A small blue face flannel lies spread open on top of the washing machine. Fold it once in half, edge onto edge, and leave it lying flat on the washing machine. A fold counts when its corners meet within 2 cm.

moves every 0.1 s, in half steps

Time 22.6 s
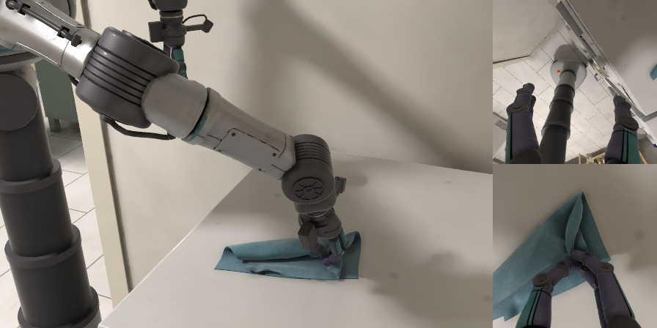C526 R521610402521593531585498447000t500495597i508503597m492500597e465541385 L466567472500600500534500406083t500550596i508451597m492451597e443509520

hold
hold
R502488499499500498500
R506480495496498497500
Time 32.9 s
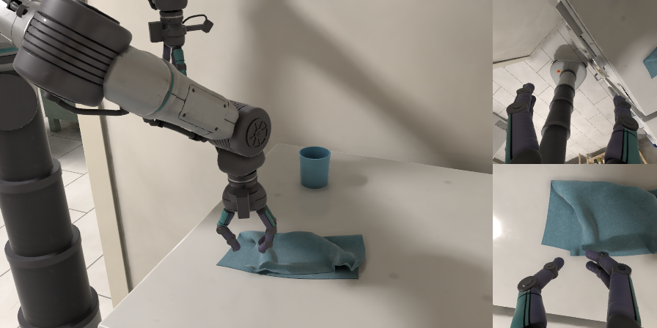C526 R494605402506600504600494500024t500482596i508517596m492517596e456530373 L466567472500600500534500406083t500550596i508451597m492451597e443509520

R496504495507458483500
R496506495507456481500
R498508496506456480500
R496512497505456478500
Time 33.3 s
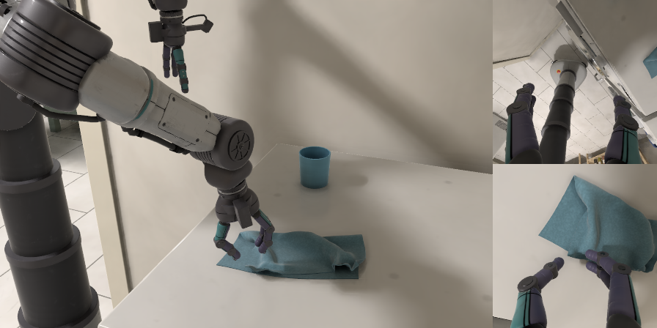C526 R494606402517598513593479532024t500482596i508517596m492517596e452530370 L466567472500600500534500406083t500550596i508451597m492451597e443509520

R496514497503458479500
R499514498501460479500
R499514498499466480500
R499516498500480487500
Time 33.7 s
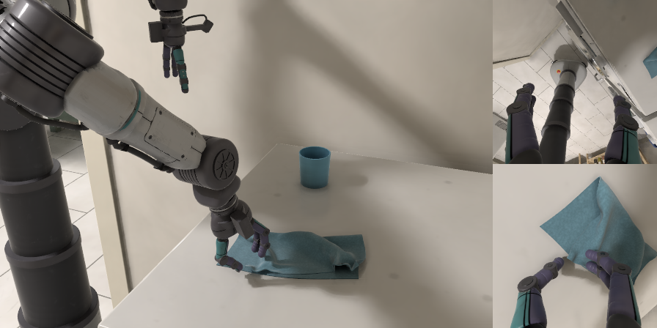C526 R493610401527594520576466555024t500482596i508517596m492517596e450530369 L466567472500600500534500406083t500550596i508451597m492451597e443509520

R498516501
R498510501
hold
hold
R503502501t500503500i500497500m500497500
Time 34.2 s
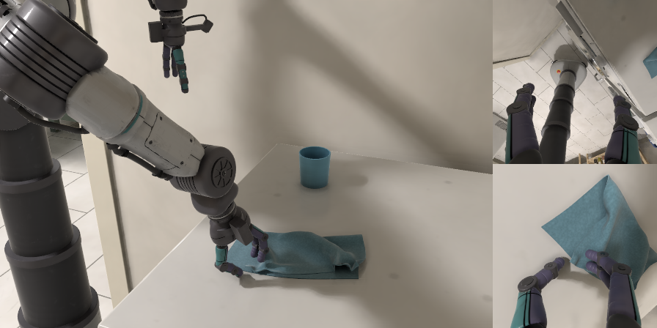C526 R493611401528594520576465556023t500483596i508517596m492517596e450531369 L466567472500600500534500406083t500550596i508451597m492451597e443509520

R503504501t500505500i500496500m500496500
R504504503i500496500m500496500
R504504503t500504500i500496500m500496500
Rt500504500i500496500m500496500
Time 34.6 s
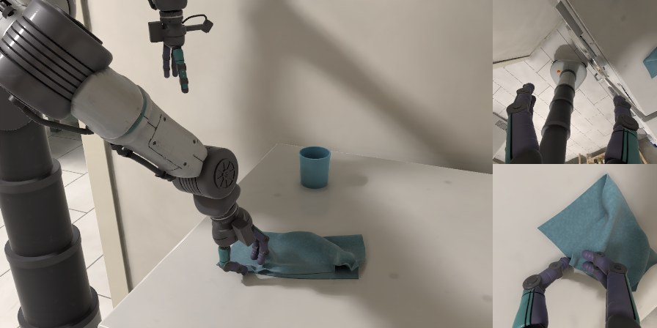C526 R494612402528594520576465555014t500489595i508513596m492513596e451531370 L466567472500600500534500406083t500550596i508451597m492451597e443509520

R503502501i500496500m500496500
R504500503t500503501i500496500m500496500
Rt500503501i500496500m500496500
Rt500504500i500496500m500496500
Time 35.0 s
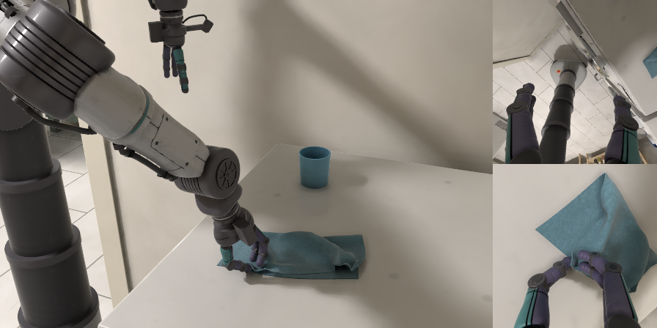C526 R494612402528594520576465555004t500493596i508508597m492508597e452531370 L466567472500600500534500406083t500550596i508451597m492451597e443509520

R501500502t500505500i500495500m500496500
Rt500505500i500495500m500495500
R501498502t500504500i500495500m500495500
Rt500505500i500495500m500495500
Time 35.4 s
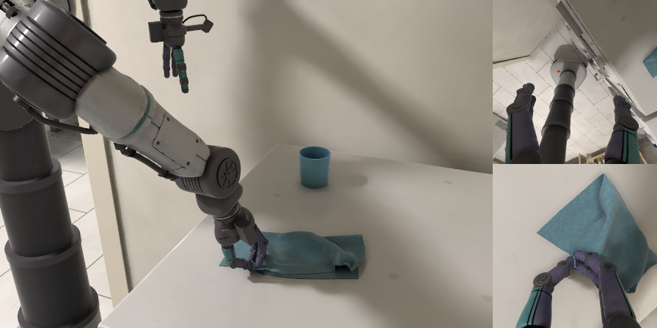C526 R495612402528594520576465555000t500496597i508505597m492505597e452531370 L466567472500600500534500406083t500550596i508451597m492451597e443509520

R500498500t500506500i500494500m500494500
R499496498i500493499m500494499
R499494498t500505497i500495498m500496498
Rt500511495i500491496m500491496
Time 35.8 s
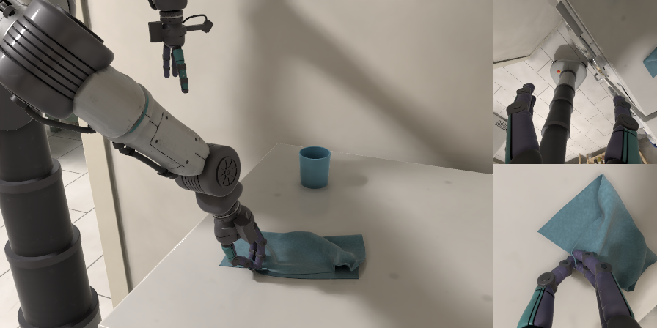C526 R494611402528594520576465556000t500497598i508503599m492503598e452531370 L466567472500600500534500406083t500550596i508451597m492451597e443509520

hold
Ri500491496
hold
R498498501
R493496499t500509495
R489496496
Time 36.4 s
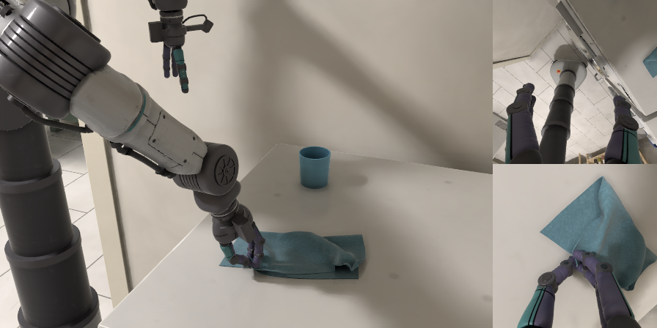C526 R494611402528594520576465555000t500499597i508503598m492503598e451531370 L466567472500600500534500406083t500550596i508451597m492451597e443509520

R485494496
R484494499
R489496501
hold
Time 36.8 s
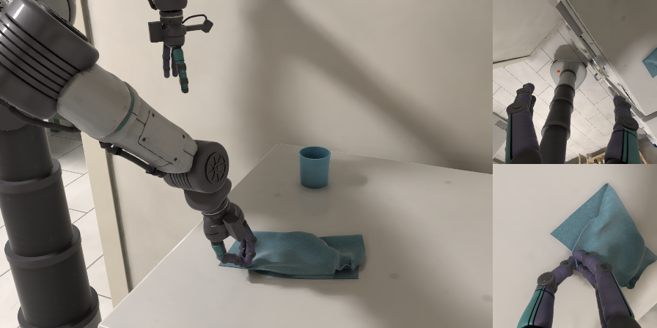C526 R491610402528594520576465555000t500499597i508503598m492502598e449530368 L466567472500600500534500406083t500550596i508451597m492451597e443509520

hold
hold
R492498502
R484496503
R478496506
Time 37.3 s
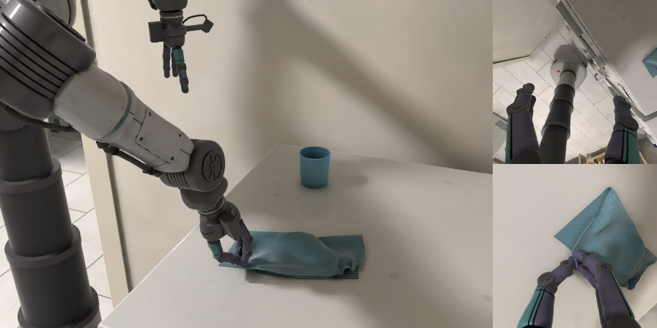C526 R490610402528594520576465556000t500498597i508503598m492502598e448530368 L466567472500600500534500406083t500550596i508451597m492451597e443509520

R478498506
R479500508
R482502509
R486502507
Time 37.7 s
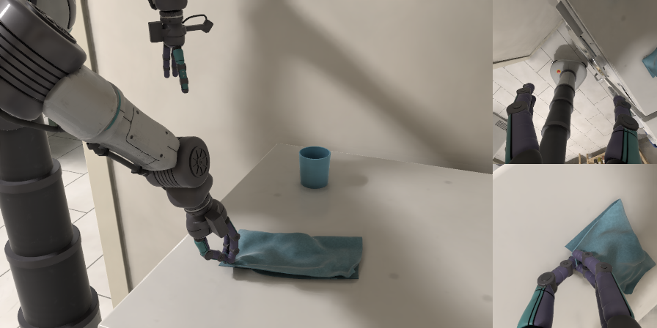C526 R485610404528594520576465555000t500499597i508503598m492502598e446530367 L466567472500600500534500406083t500550596i508451597m492451597e443509520

R489502505
R495502503
hold
hold
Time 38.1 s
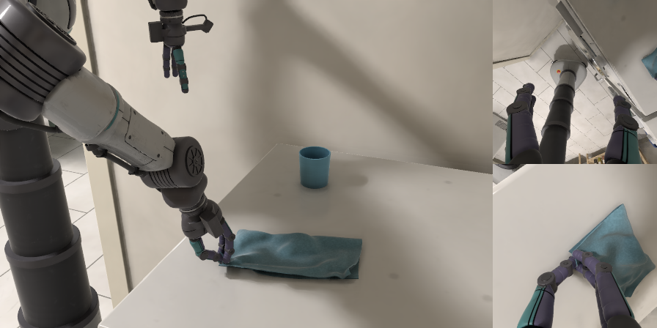C526 R484610404528594520576465555000t500499597i508503598m492502598e446530367 L466567472500600500534500406083t500550596i508451597m492451597e443509520

hold
R502502504
R503504505
R503506505
R502506504
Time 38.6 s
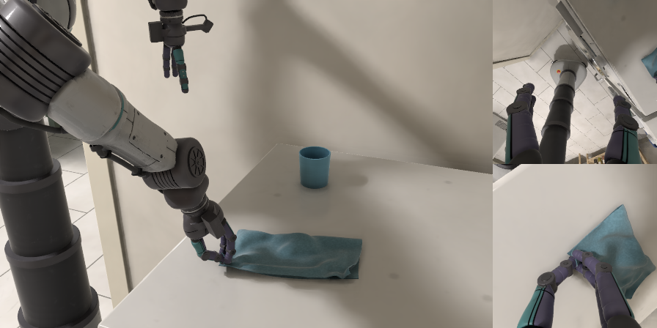C526 R484611405528594520576465556000t500499597i508503598m492502598e448530367 L466567472500600500534500406083t500550596i508451597m492451597e443509520

R501502502
hold
hold
Rt500507496i500493497m500495497
R497498499t500497499i500502499m500503499
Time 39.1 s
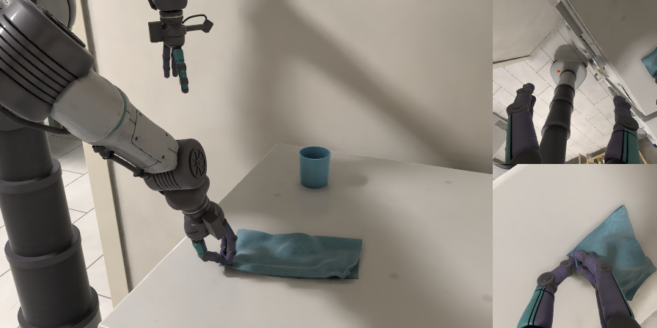C526 R484612405528594520576465555000t500498597i508503598m492502598e448531368 L466567472500600500534500406083t500550596i508451597m492451597e443509520

R496498497t500487499i500511499m500512499
R496498497t500484499i500514499m500515500
R495496498t500485499i500514499m500514500
R495496498t500492500i500508500m500508500
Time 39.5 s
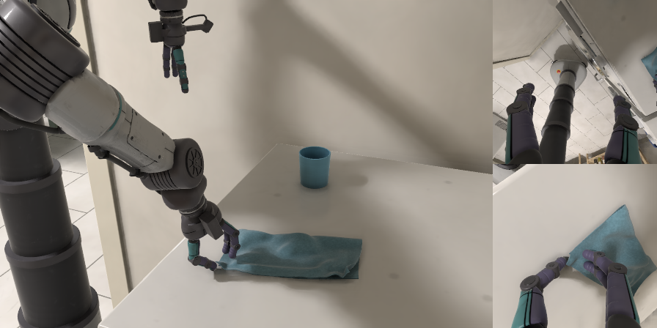C526 R484611405528594520576465555021t500483596i508515597m492516597e447530367 L466567472500600500534500406083t500550596i508451597m492451597e443509520

R496494497t500497500i500504500
R497492499i500501500m500501500
R497486499
R500480500
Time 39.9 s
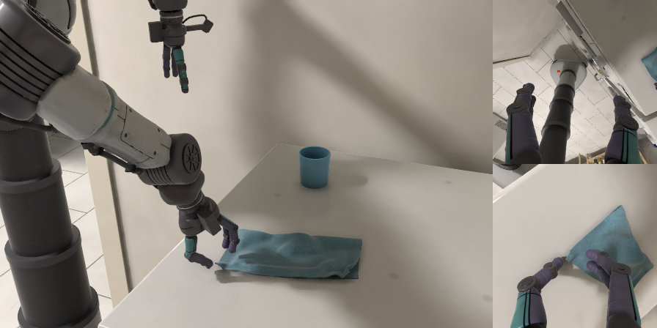C526 R483609404528594520576465555025t500482596i508517597m492518597e445529366 L466567472500600500534500406083t500550596i508451597m492451597e443509520

R501472502
R503470501
R503478501
R501488502
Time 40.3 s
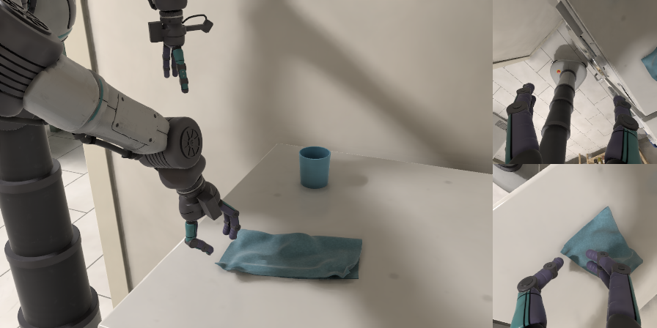C526 R484604405528594520576465555025t500482596i508517597m492518597e442528364 L466567472500600500534500406083t500550596i508451597m492451597e443509520

hold
hold
hold
R511500510496498506500t500497500i500503500m500503500
R524502522492498511500t500493500i500507500m500506500
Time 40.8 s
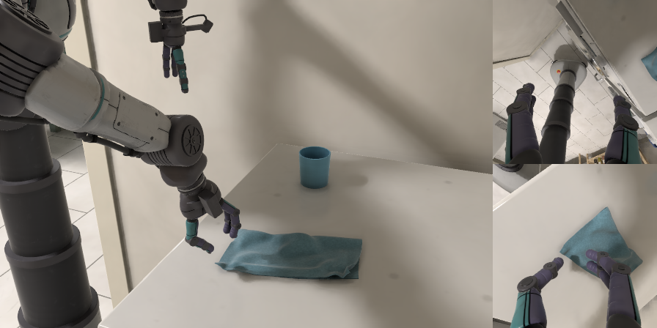C526 R484603405526595519576467556026t500481596i508518597m492518597e444528365 L466567472500600500534500406083t500550596i508451597m492451597e443509520

R529504528489498514500t500490500i500510500m500510500
R529506528487498515500t500490500i500511500m500511500
R525510526487498515500m500508500e548514535
R521514521488498517500e544518537
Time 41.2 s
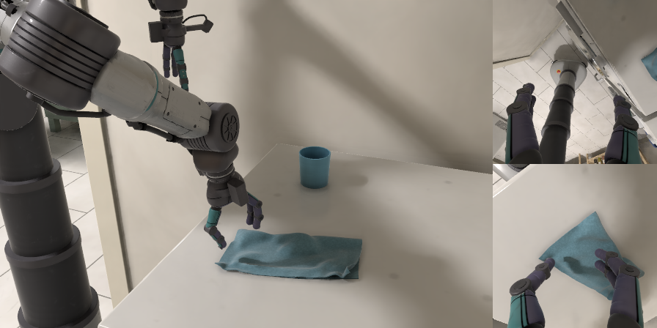C526 R490605411517598512578479559045t500472596i508527597m492527597e455530372 L466567472500600500534500406083t500550596i508451597m492451597e443509520

R515516517488498517500
R513518514488498517500
R508520507489498514500
R504520503490498511500
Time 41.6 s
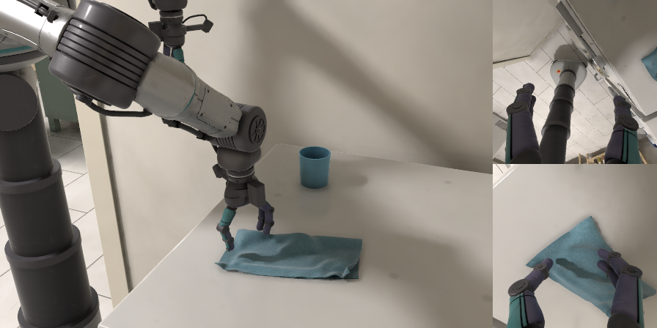C526 R493609414504600503578495562050t500469596i508530597m492530597e462533380 L466567472500600500534500406083t500550596i508451597m492451597e443509520

R501520502494498507500
R501520502
R500512500
hold
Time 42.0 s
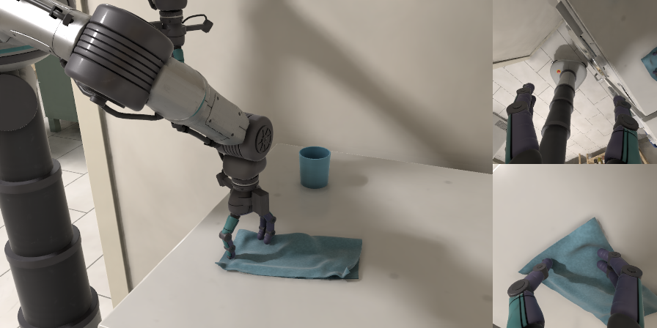C526 R493613414500600500578500563050t500469596i508530597m492530597e464535382 L466567472500600500534500406083t500550596i508451597m492451597e443509520

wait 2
R497504499500498500500
R495504498500492500500
R494504496500488500500
R491504495500486500500t500499500
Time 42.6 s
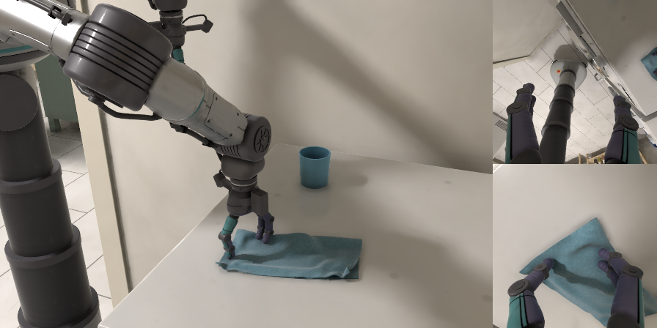C526 R493613414500600500575500566050t500470596i508531597m492531597e464535382 L466567472500600500534500406083t500550596i508451597m492451597e443509520

R490504494500486500500i500499500
R490504494498486501500t500498500m500499500
R493504494498486501500t500497500
R494504496501490502500i500498500
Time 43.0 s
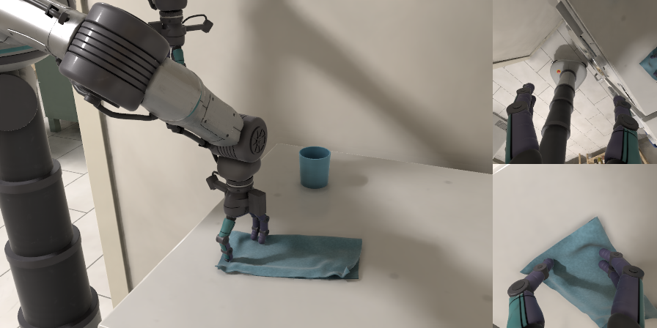C526 R492613413500600500568500574051t500470596i508532597m492532597e463534381 L466567472500600500534500406083t500550596i508451597m492451597e443509520

R494504496501494502500t500497500m500498500
R494504496500496500500i500497500
R496504497m500497500
hold
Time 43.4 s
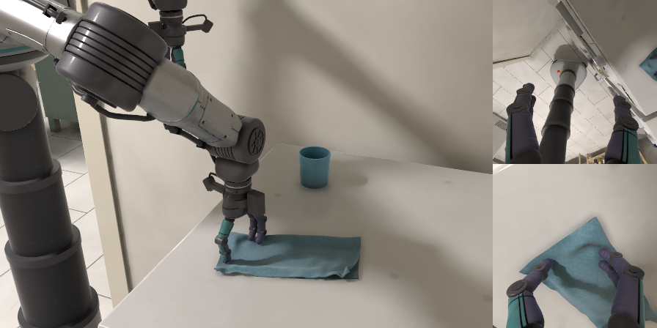C526 R491613413500600500565500576051t500469596i508531596m492531596e463534381 L466567472500600500534500406083t500550596i508451597m492451597e443509520

Ri500497500m500497500
hold
R497498499t500497501i500497501
R497492499m500497501
R499480498500506500500
R500468500500512500500t500501500i500501500m500501500
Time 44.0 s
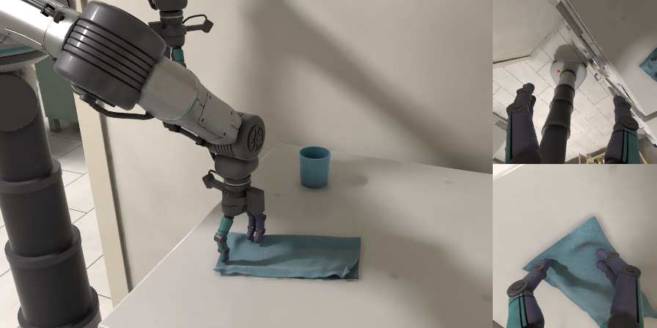C526 R491611413500600500567500575051t500466596i508529597m492529597e462533380 L466567472500600500534500406083t500550596i508451597m492451597e443509520

R500458500500518500500t500502500
R500454500500522500500
R498458501500522500500t500502500
R498466501500520500500
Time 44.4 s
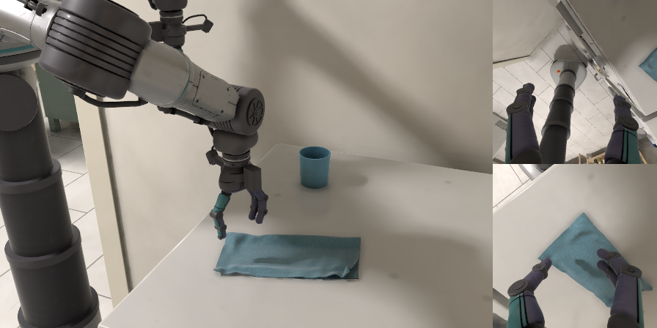C526 R491602413500600500577500564051t500468596i508530597m492530597e460530377 L466567472500600500534500406083t500550596i508451597m492451597e443509520

R500478500500512500500
R500488500500506500500
hold
R500498500
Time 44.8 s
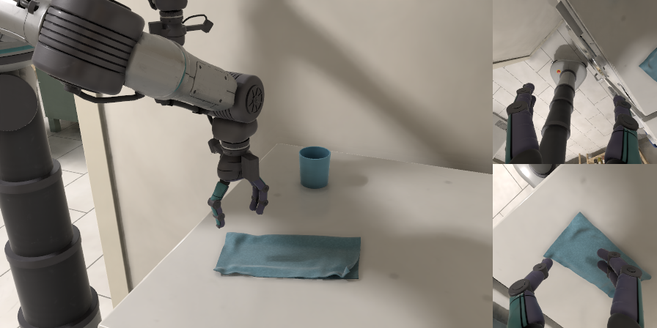C526 R491598413500600500581500559050t500469596i508530597m492530597e459529376 L466567472500600500534500406083t500550596i508451597m492451597e443509520

hold
hold
R517502490499508498500t500503500i500497500m500496500
R537502480500516496500t500504500i500495500m500495500
R546504476499522494500m500495500
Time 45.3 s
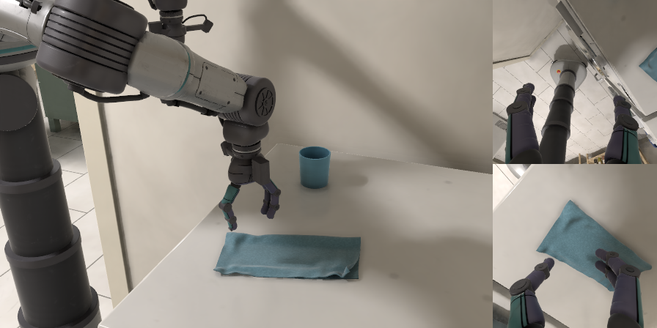C526 R495599411502600500584499554046t500471596i508528597m492528597e460529376 L466567472500600500534500406083t500550596i508451597m492451597e443509520

R547506473499524494500t500503500i500495500m500495500
R550506474499526494500t500504500i500495500m500495500
R550508474501528493500t500505500i500495500m500495500
R546510476501528493500t500505500i500495500m500495500
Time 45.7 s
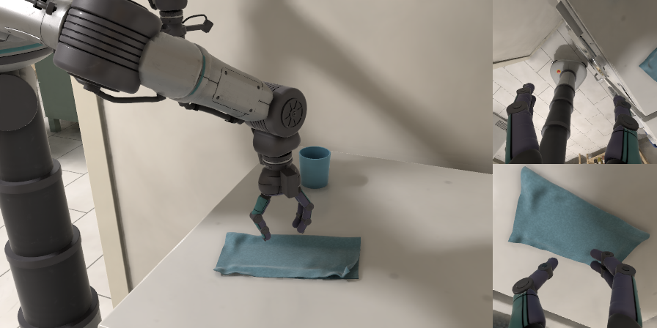C526 R507601404507600499594494534035t500476596i508522597m492522597e462530379 L466567472500600500534500406083t500550596i508451597m492451597e443509520

R544510477501530493500t500505500i500495500m500495500
R542512480500530491500t500506500i500494500m500495500
R536514483502530490500t500506500i500494500m500495500
R531514485503528492500t500506500i500494500m500495500
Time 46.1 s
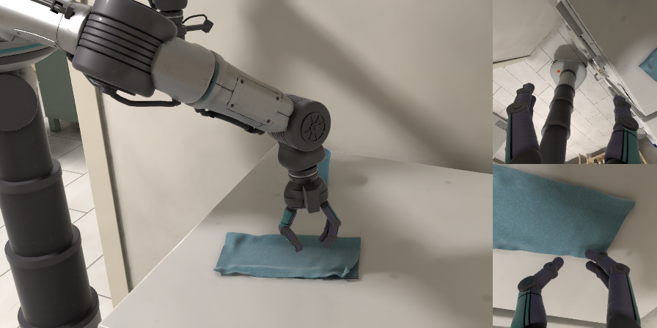C526 R516604400512599498599488512022t500482596i508516597m492516597e466532383 L466567472500600500534500406083t500550596i508451597m492451597e443509520

R527516487503528492500t500506500i500494500m500495500
R523516491503526492500t500506500i500494500m500495500
R519516493504524494500t500506500i500494500m500495500
R515516495502522495500t500506500i500495500m500495500
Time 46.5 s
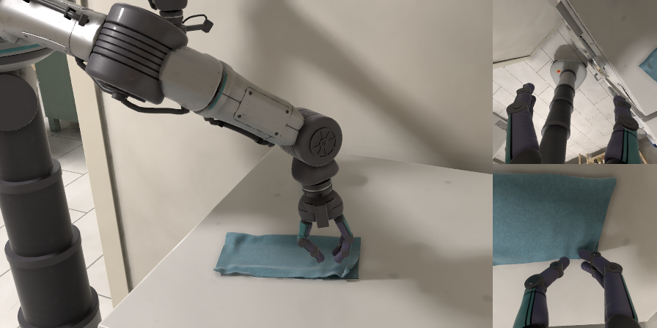C526 R520607398516599498598483494011t500488596i508510597m492511597e467535387 L466567472500600500534500406083t500550596i508451597m492451597e443509520

R512514497502520495500m500495500
R507516497t500504498i500496498m500497499
R506516499t500505498i500495498m500496499
R508514498t500501500i500499500m500499500
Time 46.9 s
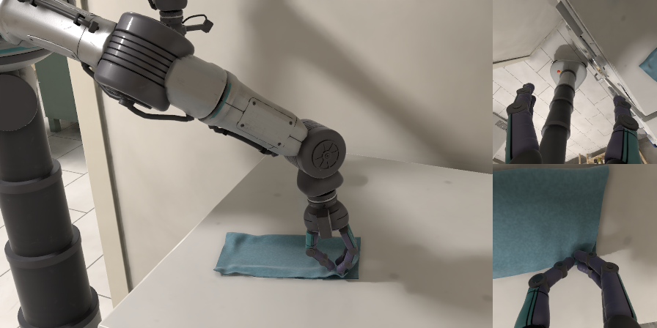C526 R523611398518598497597481485000t500495595i508504596m492506596e469538390 L466567472500600500534500406083t500550596i508451597m492451597e443509520

R512512497t500499501i500501501
R513508496
R513504498
R508504498
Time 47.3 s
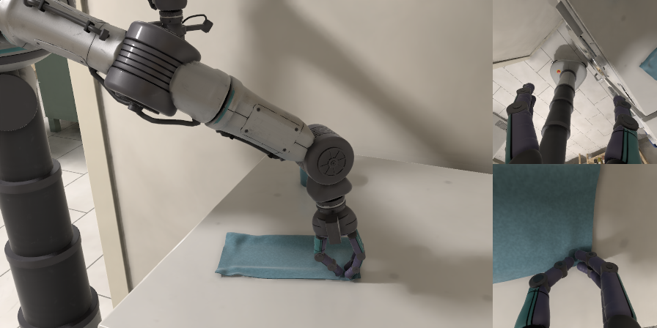C526 R525612397519598497597481485001t500494596i508506597m492507597e470541394 L466567472500600500534500406083t500550596i508451597m492451597e443509520

hold
R502500499500502500500
R500494500
R498480501
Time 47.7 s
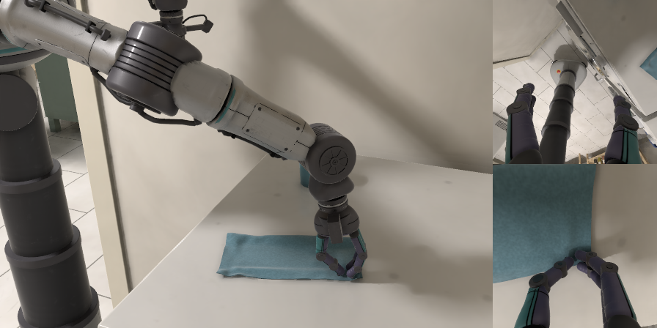C526 R526611397518598497597481485002t500493596i508506597m492507597e470541395 L466567472500600500534500406083t500550596i508451597m492451597e443509520

R493468503
R487464504
R485464505
R489474505
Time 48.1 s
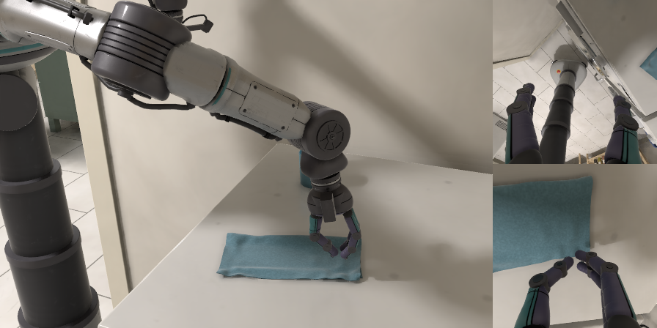C526 R523604398519598497597481485002t500493596i508506597m492507597e468535389 L466567472500600500534500406083t500550596i508451597m492451597e443509520

R495486503
hold
hold
hold
R496482502t500497500i500504500m500503500
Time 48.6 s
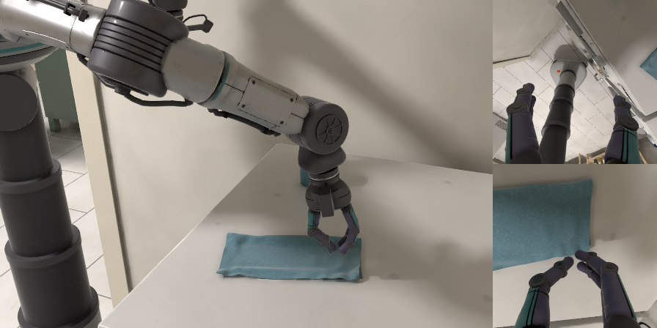C526 R523603398518598497597481485002t500493596i508506597m492507597e468533387 L466567472500600500534500406083t500550596i508451597m492451597e443509520

R492462502t500493500i500507500m500506500e490486478
R486450502502500508500t500490500i500510500m500510500
R476446505502500514500t500489500i500512500m500511500
R466442507503500516500t500488500i500512500m500512500
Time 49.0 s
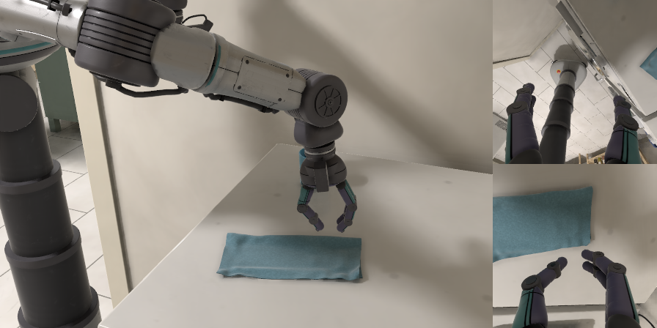C526 R520593399513599498598487485019t500484596i508515597m492515597e465529383 L466567472500600500534500406083t500550596i508451597m492451597e443509520

R458442509502500519500t500488500i500513500m500512500
R452444510501500517500t500488500i500512500m500513500
R454452511502500514500t500488500i500513500m500513500
R470470507t500490500i500510500m500510500
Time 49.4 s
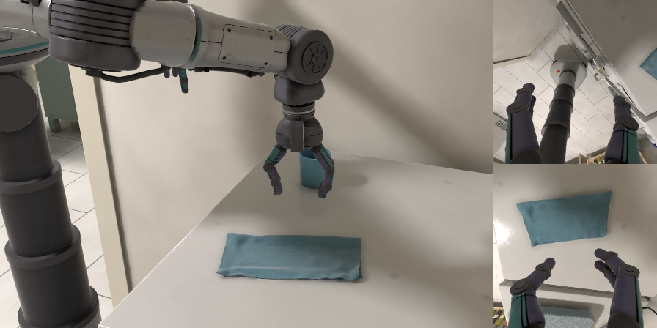C526 R511583400502600499599497485044t500472596i508527597m492527597e461524377 L466567472500600500534500406083t500550596i508451597m492451597e443509520

hold
hold
hold
Rm500501500
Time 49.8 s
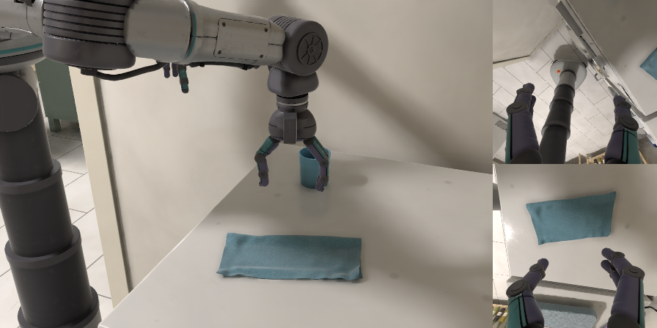C526 R509580401500600500599500485059t500464596i508535597m492535597e460524377 L466567472500600500534500406083t500550596i508451597m492451597e443509520

hold
hold
hold
hold
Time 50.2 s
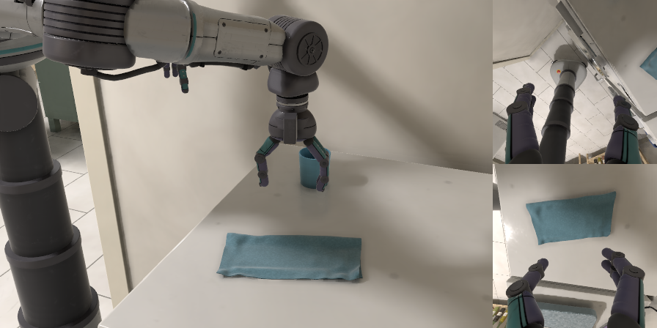C526 R509580401500600500599500485060t500464596i508535597m492535597e460524377 L466567472500600500534500406083t500550596i508451597m492451597e443509520

hold
hold
hold
hold
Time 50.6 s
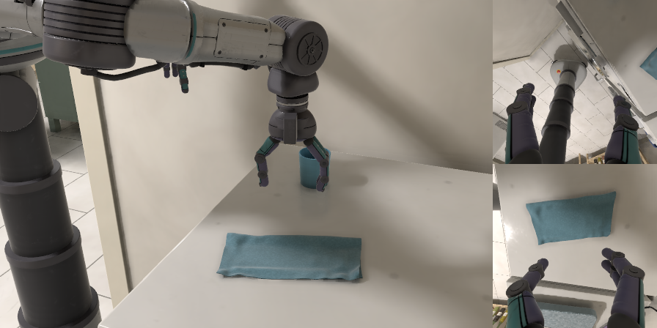C526 R509580401500600500599500485060t500464596i508535597m492535597e460524377 L466567472500600500534500406083t500550596i508451597m492451597e443509520

done
